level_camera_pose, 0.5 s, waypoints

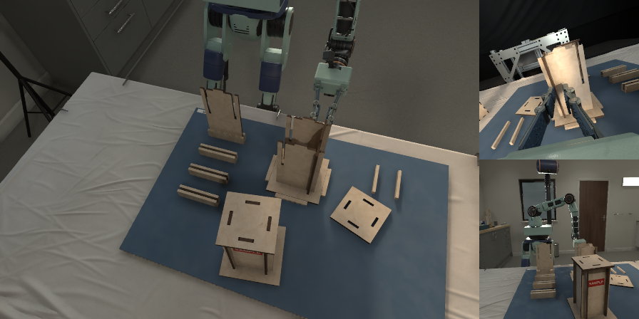R 166 695 538, -33 15 -93, -94 3 34, 20. Base. Camera 838, -6 85 53, 100 8 0
R541674384467515407406503534020 B500500500

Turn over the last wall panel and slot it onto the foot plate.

R528672399473564428412515546020
